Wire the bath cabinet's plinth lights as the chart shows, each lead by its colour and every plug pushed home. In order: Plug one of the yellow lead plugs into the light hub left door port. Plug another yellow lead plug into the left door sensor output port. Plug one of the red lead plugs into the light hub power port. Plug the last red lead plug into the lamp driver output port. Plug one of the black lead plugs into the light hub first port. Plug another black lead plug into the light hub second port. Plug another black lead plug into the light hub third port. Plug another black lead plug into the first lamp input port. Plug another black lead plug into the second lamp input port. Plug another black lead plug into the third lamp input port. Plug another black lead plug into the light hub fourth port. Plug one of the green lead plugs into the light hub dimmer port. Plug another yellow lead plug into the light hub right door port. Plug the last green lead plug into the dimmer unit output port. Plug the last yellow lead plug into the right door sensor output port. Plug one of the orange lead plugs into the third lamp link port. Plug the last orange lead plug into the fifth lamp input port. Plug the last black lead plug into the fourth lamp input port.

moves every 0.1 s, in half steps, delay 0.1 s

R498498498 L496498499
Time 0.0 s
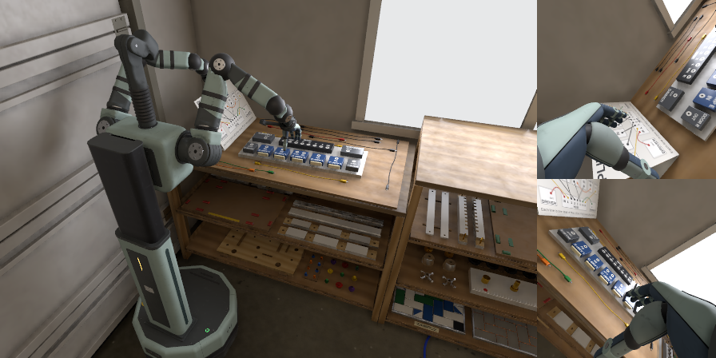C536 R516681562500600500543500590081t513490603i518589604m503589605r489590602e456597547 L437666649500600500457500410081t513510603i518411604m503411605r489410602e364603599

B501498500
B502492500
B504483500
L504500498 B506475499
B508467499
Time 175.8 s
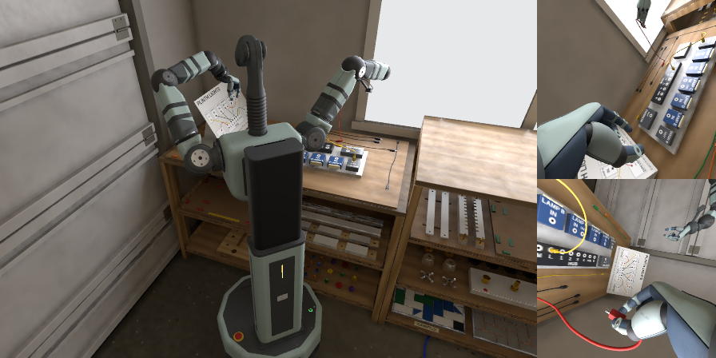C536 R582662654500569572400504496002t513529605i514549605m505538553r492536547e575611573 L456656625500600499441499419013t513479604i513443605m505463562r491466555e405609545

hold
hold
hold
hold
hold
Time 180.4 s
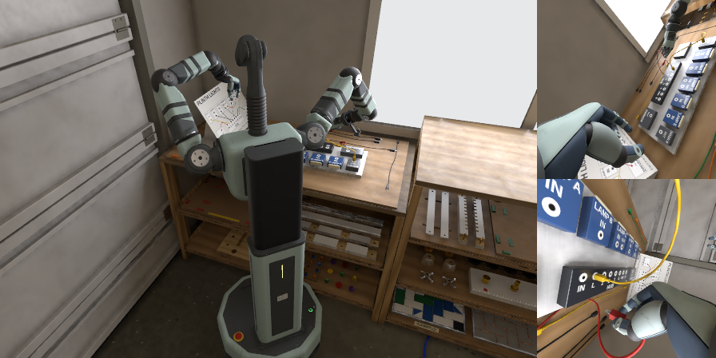C536 R573714648500569573400504496002t512530604i513550605m505538553r492536547e577626590 L457656625500600499441499419013t513479604i513443605m505463562r491466555e405609545

R480542466
R485544476
R490538485
R493530489
R493516493
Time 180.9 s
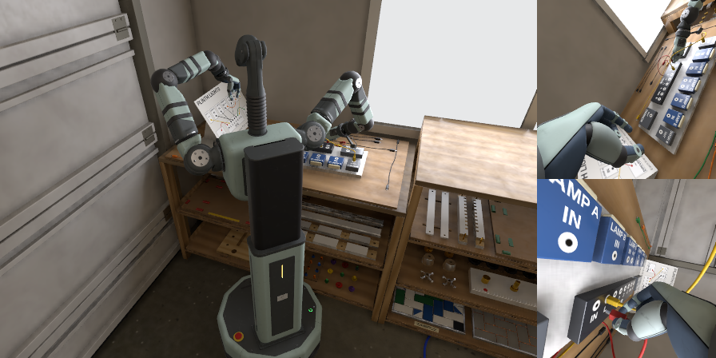C536 R569725642499569573400504496002t512530604i513550605m505538553r492536547e578631592 L457656625500600499441499419013t513479604i513443605m505463562r491466555e405609545

hold
hold
hold
R500498498
hold
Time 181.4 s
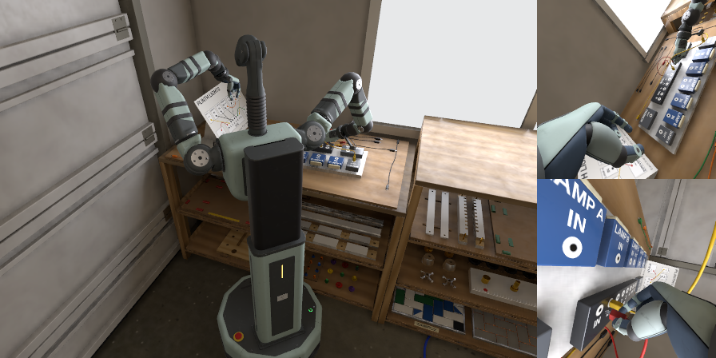C536 R569727641499569573400504496002t512530604i513550605m505538553r492536547e579633593 L456656625500600499441500419013t513479604i513443605m505463562r491466555e405609545

R500498498
R502498498
hold
R500498498
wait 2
R500500498
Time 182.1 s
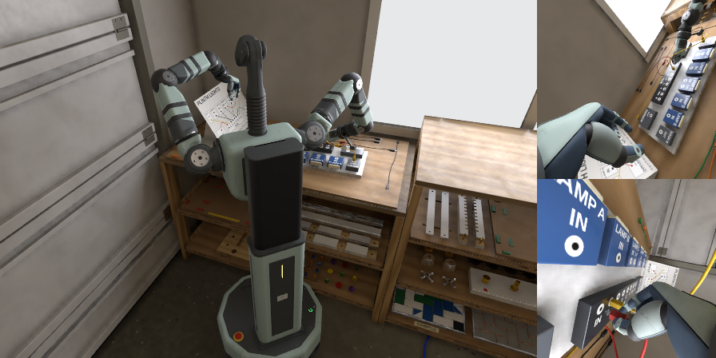C536 R569727641499569573400504496002t512530604i513550605m505538553r492536547e579633593 L456656625500600499441499419013t513479604i513443605m505463562r491466555e405609545

R501502496
R501504496498500502500
R501504496
R502504498500500502500
R500504498
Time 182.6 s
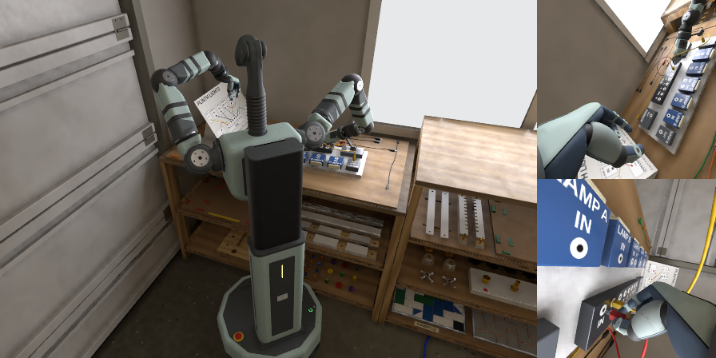C536 R570728641499570572400503496002t512530604i513550605m505538553r492536547e580634593 L456656625500600499441499419013t513479604i513443605m505463562r491466555e405609545

R500506498
R500506498t502509498i502490497
R500504498t502510497i502488496
R501504496t502512496i502486495
Rt502514495i502485494
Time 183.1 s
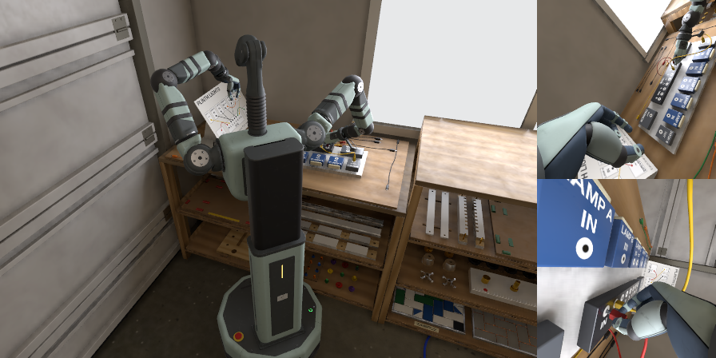C536 R570730641498569572400502495001t513530604i513549605m505538553r492536547e581636593 L456656625500600499441500419013t513479604i513443605m505463562r491466555e405609545

Rt502515494i503484493
Rt502516494i503483493r500501499
hold
hold
R500502498
R498502498
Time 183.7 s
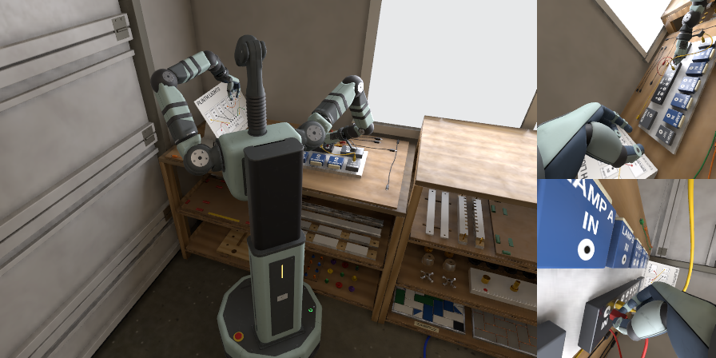C536 R570730641498569572400502495001t513530604i513549605m505538553r492537547e581636593 L456656625500600499441500419013t513479604i513443605m505463562r491466555e405609545

hold
R498502496
R499506496
R499506496
hold
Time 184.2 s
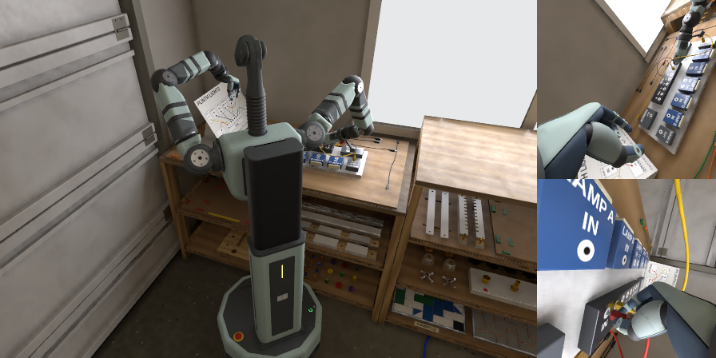C536 R569730641498569572400502495000t511530604i513549605m505538553r492537546e581636593 L456656625500600499441500419013t513479604i513443605m505463562r491466555e405609545

R500504498
Rt505515494
hold
R502504498
hold
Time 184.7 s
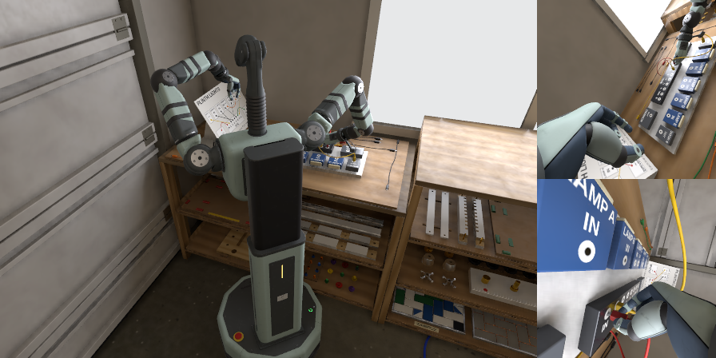C536 R569730641498569572400502495000t511530604i513549605m505538553r492537546e581636593 L456656625500600499441500419013t513479604i513443605m505463562r491466555e405609545

R504504499
hold
R504506499
R504506498
R503506496
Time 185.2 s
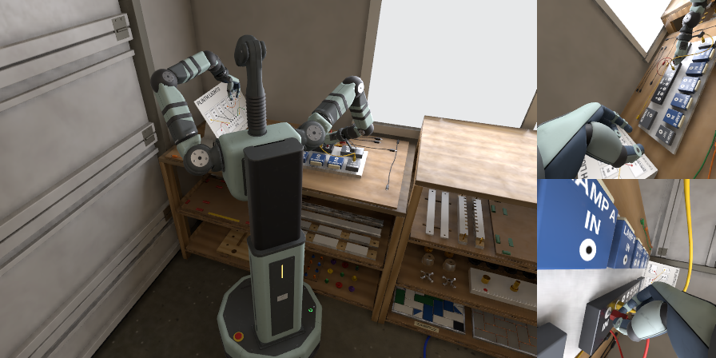C536 R569731641498569572400502495000t512530604i513549605m505538553r492537546e581637593 L456656625500600499441500419013t513479604i513443605m505463562r491466555e405609545

hold
hold
R504506498
hold
hold
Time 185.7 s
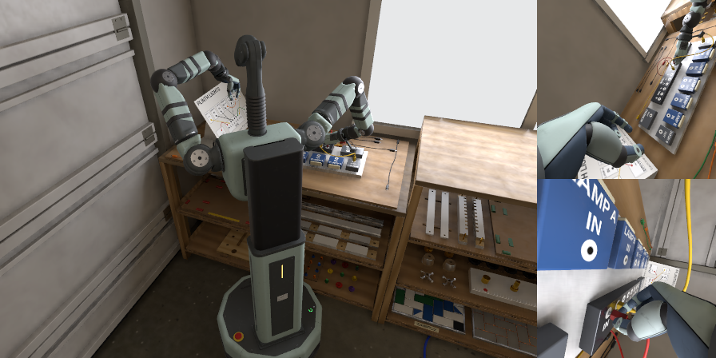C536 R570731641498569572400502495000t512530604i513549605m505538553r492537546e581637593 L456656625500600499441500419013t513479604i513443605m505463562r491466555e405609545

R502508498
hold
R504508498
R506508497
R507510495
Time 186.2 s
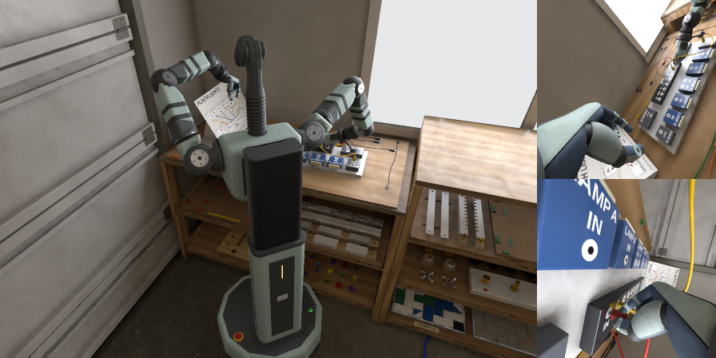C536 R570731641498569572400502495000t512530604i513549605m505538553r492537546e581637593 L456656624500600500441500419013t513479604i513443605m505463562r491466555e405609545

hold
hold
hold
Rt505515494
hold
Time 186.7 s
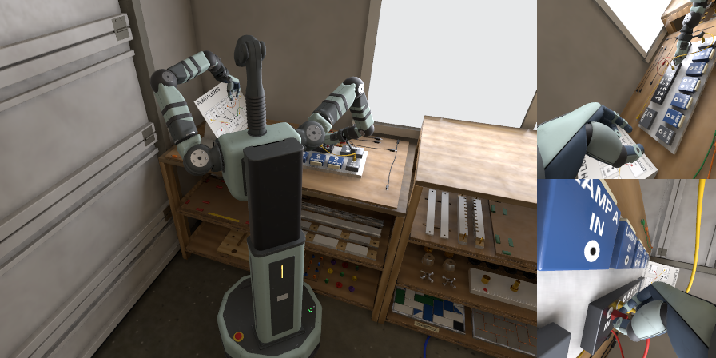C536 R570731641498569572400502495000t512530604i513549605m505538553r492537546e582637593 L456656624500600500441500419013t513479604i513443605m505463562r491466555e405609545

Rt505520492i504479490r500500501
Rt506527487i506472485
Ri506472484
R502508498t506527486
R502508498
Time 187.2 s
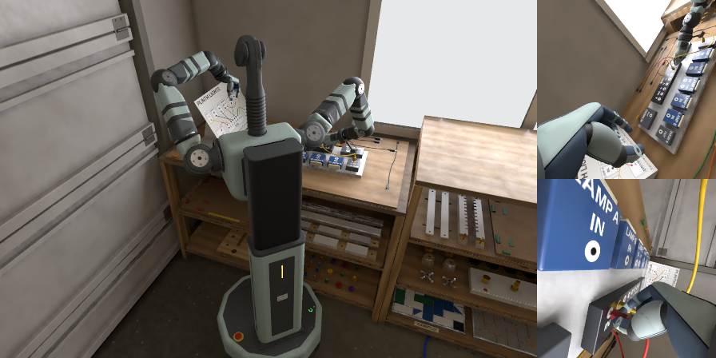C536 R570731641498569572400502495000t513531604i513549605m505538553r492537547e582638593 L456656625500600499441500419013t513479604i513443605m505463562r491466555e405609545

R502508498
hold
R502508498
hold
hold
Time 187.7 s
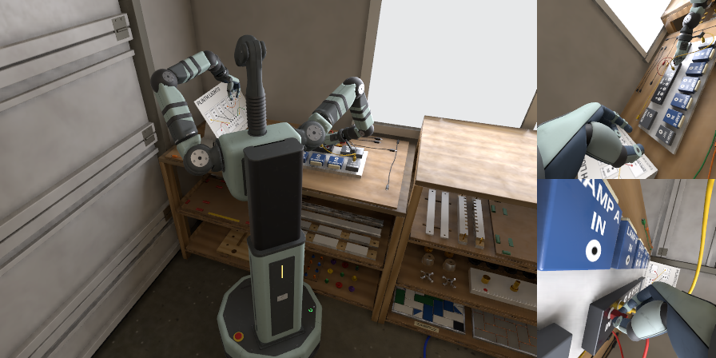C536 R570732641498569572400502495000t514531604i513549605m505538553r492537547e582638593 L456656625500600499441500419013t513479604i513443605m505463562r491466555e405609545

R501508496
R501510496
R501510496
hold
R503510496
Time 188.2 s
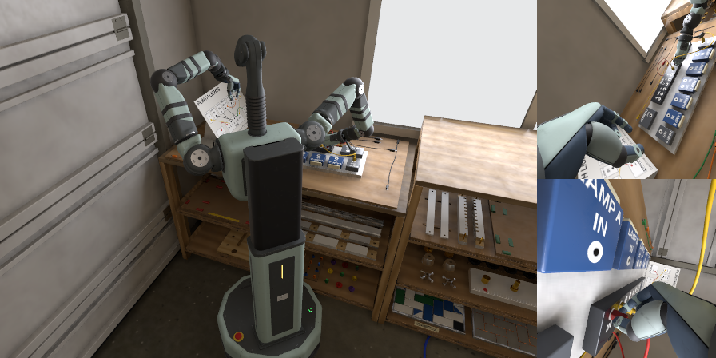C536 R570732641498569572400502495000t513531604i513548605m505538553r492537547e582638593 L456656624500600500441500419013t513479604i513443605m505463562r491466555e405609545

hold
hold
R502510498
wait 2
R502512498
hold
R503512496
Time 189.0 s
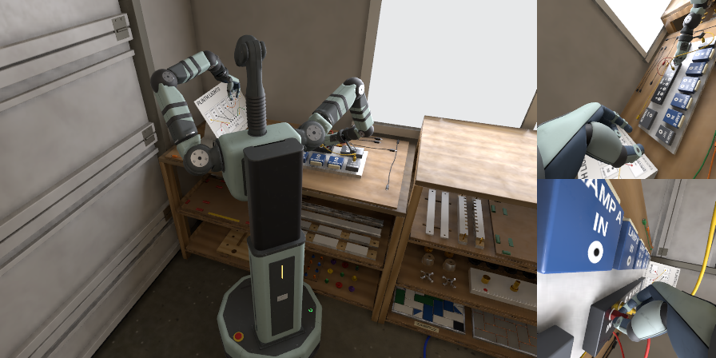C536 R570732641498569572400502495000t513531604i513548605m505538553r492537547e582638593 L456656624500600500441500419013t513479604i513443605m505463562r491466555e405609545

hold
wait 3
R503506496
R501502496e505498493
R502498498
R501494496
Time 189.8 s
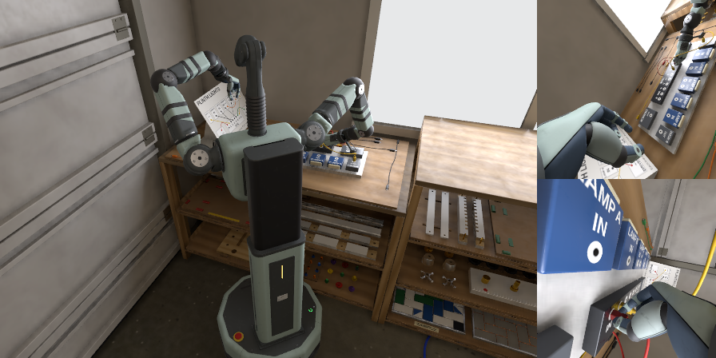C536 R570732641498569572400502495000t513531604i513548605m505538553r492537547e582638592 L456656625500600499441500419013t513479604i513443605m505463562r491466555e405609545

R499494496
hold
hold
Rt502520492i504479490
Rt500506498i501494498
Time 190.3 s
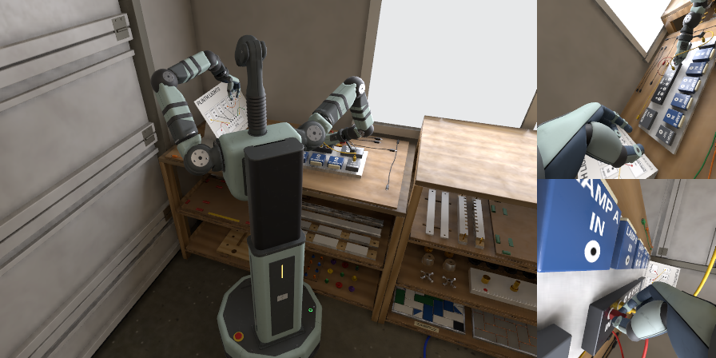C536 R570731641498569572400502496000t515530604i514548605m505538553r492537547e582637592 L456656625500600499441499419013t513479604i513443605m505463562r491466555e405609545

Rt500499500i500501500
hold
Rt500499500
Ri500500499
Rt500497500i499502500
Rt499493500i499506500m500500502r500499503
Ri499507500m500499505r500498505
Rt499496500i500504500m500499504r500498506
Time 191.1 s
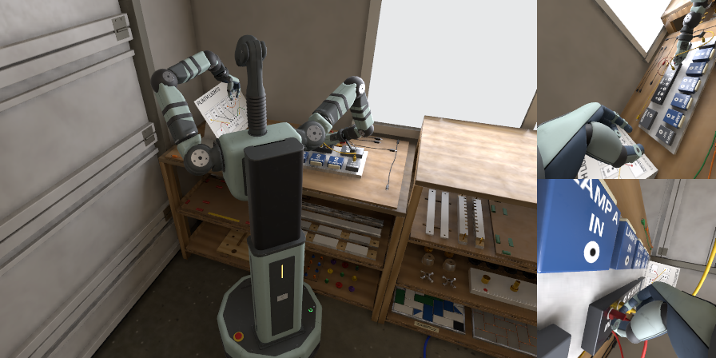C536 R570731641498569572400502496007t514526604i513553605m505538553r492536548e582637592 L456656625500600499441500419013t513479604i513443605m505463562r491466555e405609545

Rm500499506
Rm500501503r500499503
Rm500501503
Rm500500502
R499498496r500500501
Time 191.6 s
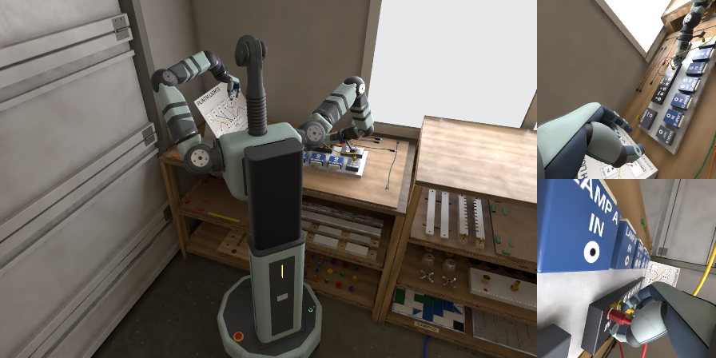C536 R570731641498569572400502496013t513522604i513557605m506538560r492534555e582637592 L456656625500600499441499419013t513479604i513443605m505463562r491466555e405609545

R501492492
R500486486m500500501
R499482478
R501478474
R500476472
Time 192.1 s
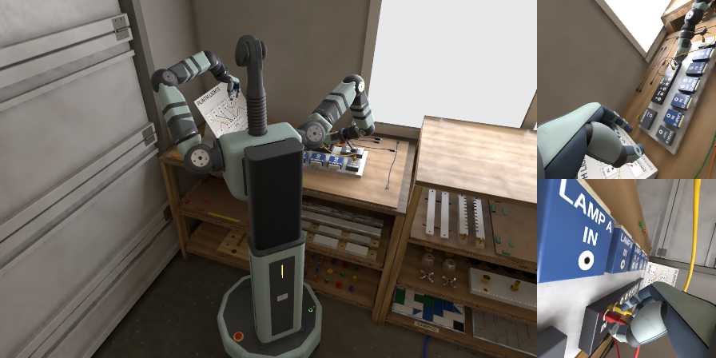C536 R570729638499569572400502496013t513522604i513557605m506537562r492534555e581635592 L456656625500600499441499419013t513479604i513443605m505463562r491466555e405609545

R501476474e500480486
R499480480
R498486486e506488485
R499494492
R499498494
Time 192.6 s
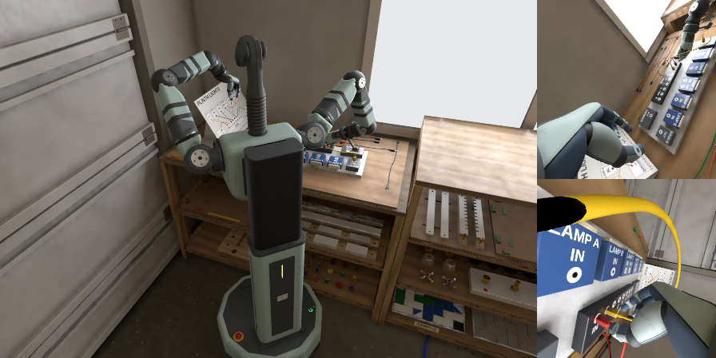C536 R570724633498569572400502496013t513522604i513557605m506537562r492534555e581630589 L456656625500600499441500419013t513479604i513443605m505463562r491466555e405609545

hold
hold
hold
hold
R510488499495504505500t500501500i500499500
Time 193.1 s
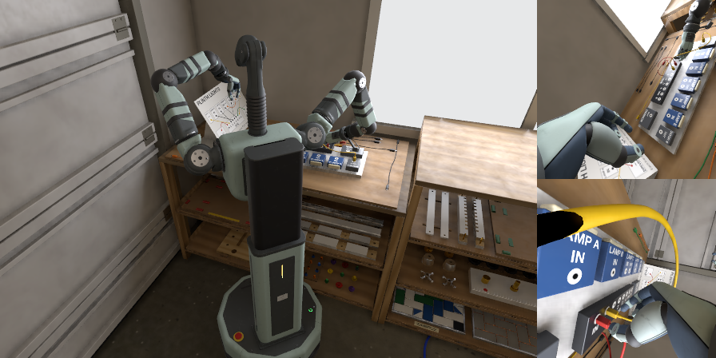C536 R570724633498569572400502496013t513522604i513557605m506537562r492534555e581629588 L456656625500600499441499419013t513479604i513443605m505463562r491466555e405609545

R524476501489508507500t500505499i501495499
R540468501485512510500t499500500i500499500
R551464502481516512500t500505499i500495499
R547466504482518518500t501511497i501490497m500500498r500500498
R539472509484522520500t500498501i500502501m500500501r500500501
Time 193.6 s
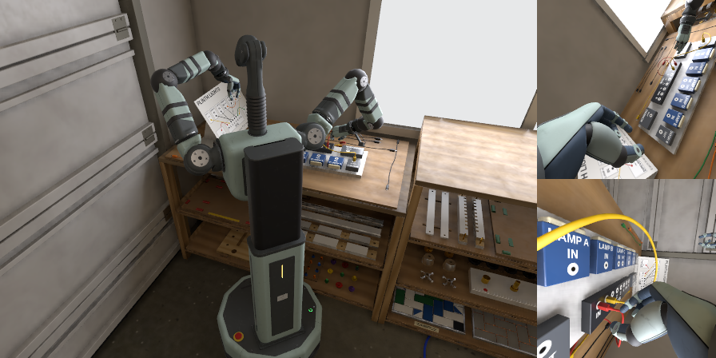C536 R579717633498578563400493506007t513525604i513553605m506537562r492534555e582627585 L456656625500600499441500419013t513479604i513443605m505463562r491466555e405609545

R534480512487524522500i499505501r500500501
R530480514489524522500i499507502r500500501
R528480515489524522500
R528480513489526522500t500499500
R528484513489526522500
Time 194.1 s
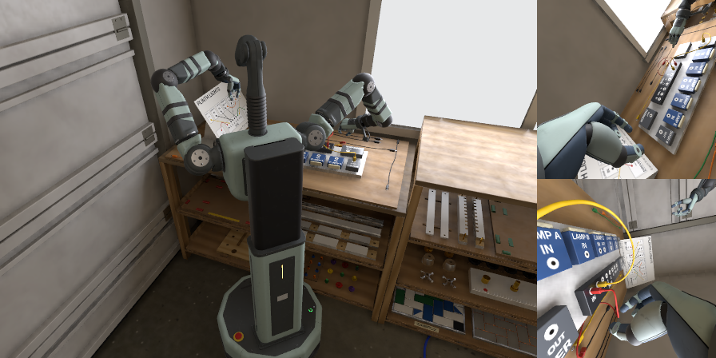C536 R588712637494584554408475529011t513522605i513556605m506537563r492534556e588629579 L456656625500600499441499419013t513479604i513443605m505463562r491466555e405609545

R526486513489526524500
R524488515489526524500e514518496
R524488515491526521500
R520488516491524521500e506514503
R516490516489524522500
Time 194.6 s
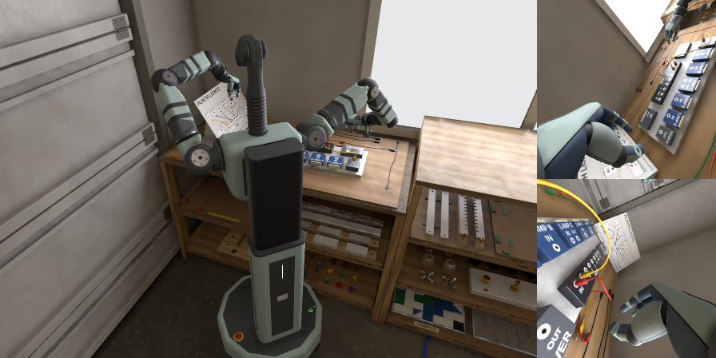C536 R595709641488587547425461553011t513522605i513556605m506537563r492534556e592632576 L457656625500600499441499419013t513479604i513443605m505463562r491466555e405609545

R514494514489524522500e504512503
R514498514489526522500
R514502514489526522500e504514503
R514502514489524522500e503516508
R514506514489524522500
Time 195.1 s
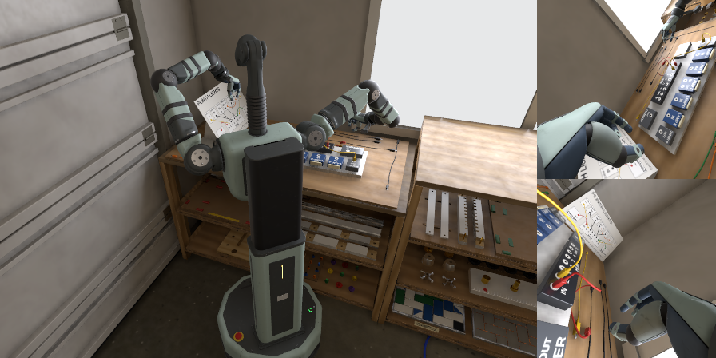C536 R599709645480589541448455572011t513522605i513556605m506537563r492534556e593635577 L456656625500600499441500419013t513479604i513443605m505463562r491466555e405609545

R512508517489526522500e503516508
R512508517489526522500e500516512
R514508516489524522500
R512510517489524522500e501514508
R510512515489526522500e498514514
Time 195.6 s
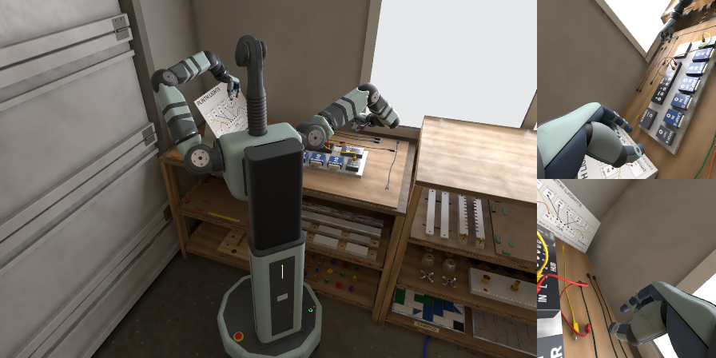C536 R603712650470588537476456586011t513522605i513556605m506537563r492534556e593639579 L456656625500600499441499419013t513479604i513443605m505463562r491466555e405609545

R510514515487526522500
R510514515487524522500e496514515
R510514515489526522500
R510518515489526522500
R508518515489524522500
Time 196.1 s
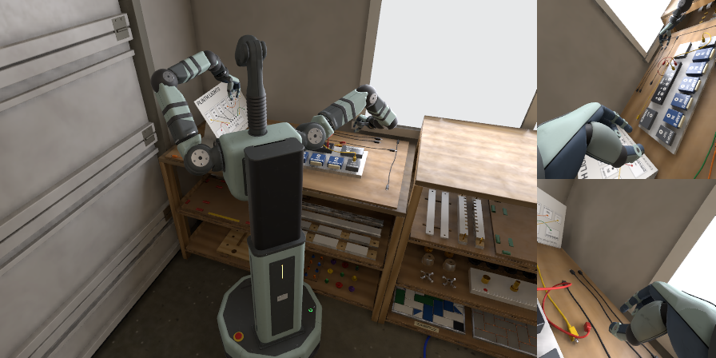C536 R606716655461585535506464593011t513522605i513556605m506537563r492534556e592642582 L456656625500600499441499419013t513479604i513443605m505463562r491466555e405609545

R506518513489524522500
R504520512487524522500
R502524512485524522500
R500530514485522522500
R496534513485522522500
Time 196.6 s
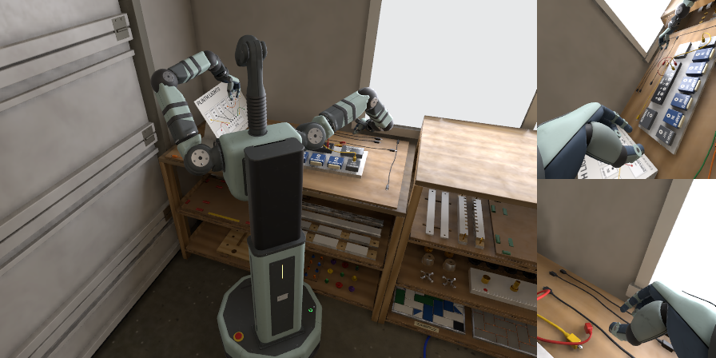C536 R607722659451580534532480593011t513522605i513556605m506537563r492534556e594645582 L456656625500600499441500419013t513479604i513443605m505463562r491466555e405609545

R494536513484520520500
R493534511486518518500
R493528509488516516500
R495518505491512511500
R496508501
